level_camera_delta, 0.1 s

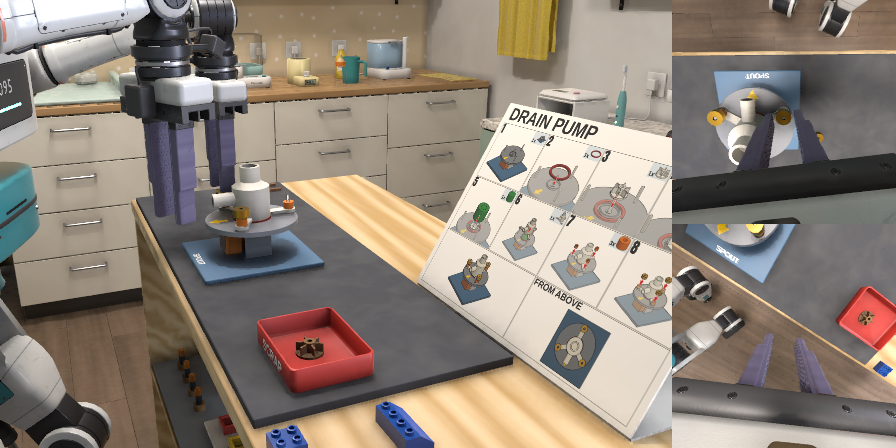R -204 254 812, 0 100 0, 74 0 -68, 34. L -187 287 1072, 0 100 0, -52 0 86, 32. Camera 416, 0 32 95, 100 0 0

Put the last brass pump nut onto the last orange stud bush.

R500500500 L502486504500486500500
